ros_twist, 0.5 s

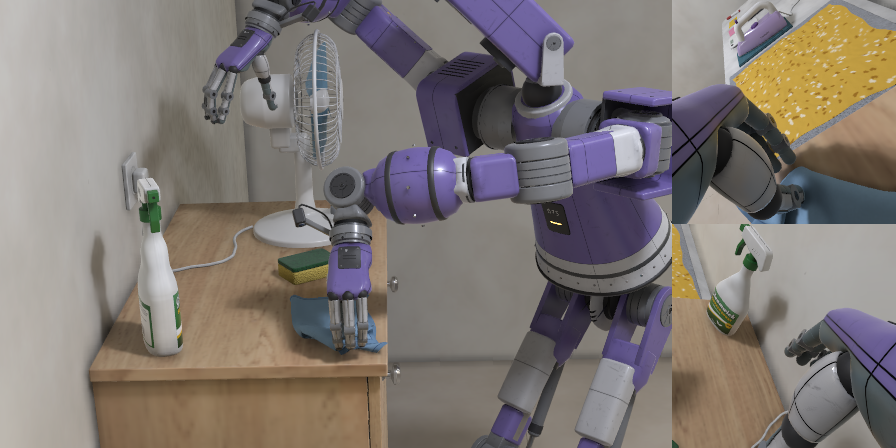R 518 -305 1252, 0 0 -100, 100 0 0, 96, tips 15 -12 123, 21 106 124, 4 106 125, -13 107 122. L 638 54 978, 2 2 -100, -70 -71 -3, 21, tips 15 -29 124, 21 -64 125, 4 -65 125, -13 -65 122. Camera 1671 1202 1693, -63 -70 -33, -73 68 -4

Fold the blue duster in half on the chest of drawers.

right_twist: {linear: {x: 0.000, y: 0.000, z: 0.000}, angular: {x: 0.00, y: 0.00, z: 0.00}}
right_gripper: {position: 0.096}
right_thumb: {thumb_x: 0.000, thumb_y: 0.000, thumb_z: 0.000}
right_index: {index_x: 0.000, index_y: 0.000, index_z: 0.000}
right_middle: {middle_x: 0.000, middle_y: 0.000, middle_z: 0.000}
right_ring: {ring_x: 0.000, ring_y: 0.000, ring_z: 0.000}
left_twist: {linear: {x: 0.001, y: -0.015, z: 0.062}, angular: {x: -0.03, y: -0.04, z: -0.02}}
left_gripper: {position: 0.043}
left_thumb: {thumb_x: 0.000, thumb_y: 0.020, thumb_z: 0.000}
left_index: {index_x: 0.000, index_y: -0.021, index_z: 0.000}
left_middle: {middle_x: 0.000, middle_y: -0.019, middle_z: -0.001}
left_ring: {ring_x: 0.000, ring_y: -0.021, ring_z: 0.000}
